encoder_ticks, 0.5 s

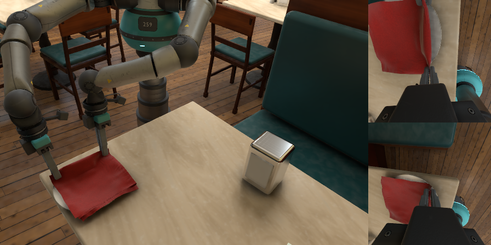R joints 78 36 -102 60 -80 60 -114, 526 -204 799, 9 19 -98, -70 -69 -20, 7. L joints 74 -4 -101 72 66 -79 37, 417 -97 794, 18 8 -98, -67 -72 -18, 3. Torso joints 232. Camera 1052 160 1429, -79 -1 -62, -5 100 5
2941,2456,887,2733,1135,2731,755,7,2888,2007,901,2863,2798,1154,2473,3,232

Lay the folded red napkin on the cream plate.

2935,2457,882,2730,1132,2733,754,6,2882,2002,894,2853,2807,1172,2471,0,232
